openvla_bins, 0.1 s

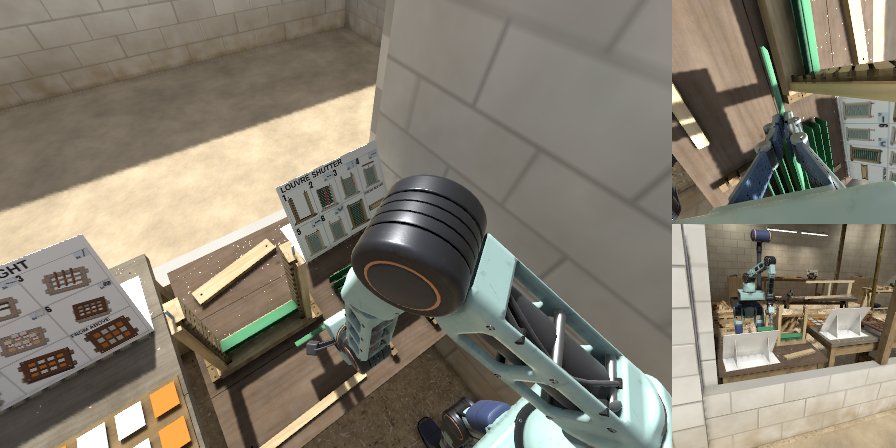R -13 274 805, -25 18 95, -47 -88 5, 4. Base. Camera 948, 1 -61 -79

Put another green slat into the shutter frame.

112 132 122 138 120 133 0 128 128 128
